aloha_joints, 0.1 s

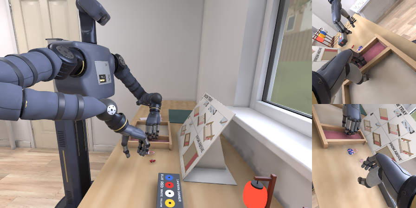R joints 44 78 -75 135 51 -40 17, 363 -209 73, 0 0 -100, 67 74 0, 34, tips 15 22 124, 21 71 126, 4 71 126, -13 72 122, -27 74 110. L joints 24 37 -52 119 60 -66 -28, 358 41 28, 1 -4 -100, -8 100 -4, 34, tips 14 -22 124, 21 -71 125, 4 -71 125, -13 -72 122, -27 -80 109. Torso joints 674. Base. Camera 573 -732 408, -22 95 -24, 97 24 2
[0.420, 0.645, -0.902, 2.082, 1.044, -1.151, -0.491, 0.35, 0.014, -0.022, 0.124, 0.021, -0.071, 0.125, 0.004, -0.071, 0.125, -0.013, -0.072, 0.122, -0.027, -0.080, 0.109, 0.764, 1.356, -1.304, 2.348, 0.893, -0.692, 0.296, 0.35, 0.015, 0.022, 0.124, 0.021, 0.071, 0.126, 0.004, 0.071, 0.126, -0.013, 0.072, 0.122, -0.027, 0.074, 0.110, 0.674, 0.000, 0.000, 0.000]

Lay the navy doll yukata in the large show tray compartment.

[0.432, 0.646, -0.896, 2.098, 1.052, -1.167, -0.476, 0.35, 0.014, -0.022, 0.124, 0.022, -0.072, 0.126, 0.004, -0.071, 0.126, -0.013, -0.071, 0.122, -0.027, -0.074, 0.109, 0.776, 1.341, -1.296, 2.347, 0.903, -0.714, 0.300, 0.35, 0.015, 0.022, 0.125, 0.021, 0.071, 0.126, 0.004, 0.071, 0.125, -0.013, 0.072, 0.121, -0.027, 0.074, 0.110, 0.674, 0.000, 0.000, 0.000]
